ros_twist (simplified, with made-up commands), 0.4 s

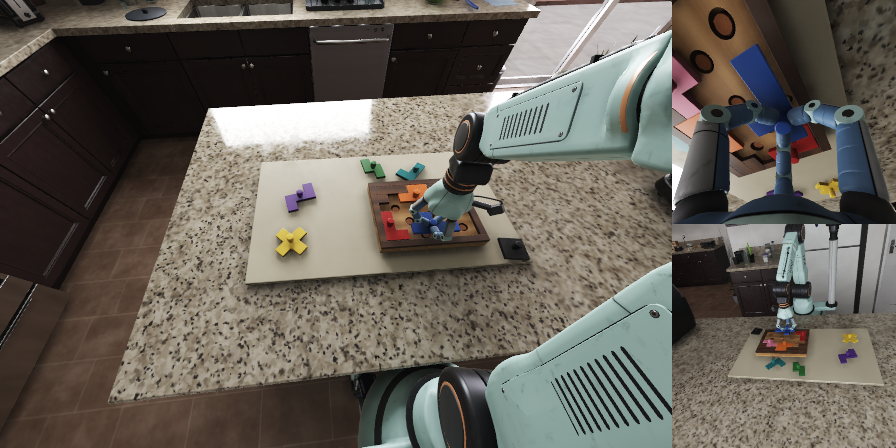R 319 -64 72, -2 1 -100, -51 86 1, 11, tips 0 -14 131, 11 6 132, -12 7 131. Base. Camera 44 202 554, 54 -6 -84, -11 -99 0

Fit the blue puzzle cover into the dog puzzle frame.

twist: {linear: {x: 0.000, y: -0.003, z: -0.003}, angular: {x: 0.00, y: -0.01, z: 0.02}}
gripper: {position: 0.000}
thumb: {thumb_x: 0.000, thumb_y: -0.009, thumb_z: 0.007}
index: {index_x: 0.012, index_y: 0.005, index_z: 0.012}
middle: {middle_x: -0.012, middle_y: 0.007, middle_z: 0.014}
cmd_vel: {linear: {x: 0.000, y: 0.000}, angular: {z: 0.000}}
